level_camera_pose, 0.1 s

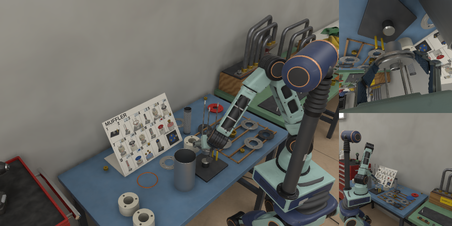R 183 984 1158, -4 71 71, -100 -1 -6, 105. Base. Camera 1144, 0 57 82, 100 0 0
R546746539496571571400499494105 B500500500

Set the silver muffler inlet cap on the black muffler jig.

R546746539495570571400499494097
